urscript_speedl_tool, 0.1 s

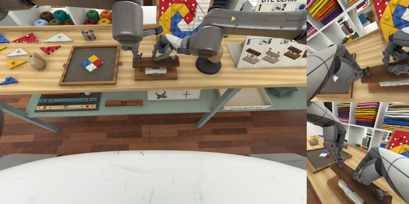R 10 430 453, -53 85 0, -41 -25 88, 0, tips 18 44 133, 18 61 135, 7 47 80, -11 43 71. L -81 405 440, 5 100 6, 38 3 -92, 0, tips 17 -41 134, 18 -55 136, 7 -49 68, -11 -47 60. Base. Head 0 62. Camera 1386, 0 88 47, 100 0 0

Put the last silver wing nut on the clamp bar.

speedl(in_tool([0.000, 0.000, 0.000, 0.00, 0.00, 0.00]), a=5) # right
rq_move(226) # right
set_thumb([0.000, 0.000, 0.000]) # right
set_index([0.000, 0.000, 0.000]) # right
set_middle([0.000, 0.000, 0.000]) # right
set_ring([0.000, 0.000, 0.000]) # right
speedl(in_tool([0.003, 0.000, 0.016, 0.00, 0.00, 0.00]), a=5) # left
rq_move(254) # left
set_thumb([0.000, 0.000, 0.000]) # left
set_index([0.000, 0.000, 0.000]) # left
set_middle([0.000, 0.000, 0.000]) # left
set_ring([0.000, 0.000, 0.000]) # left
set_base([0.000, 0.000, 0.00])
set_head([0.00, 0.00])
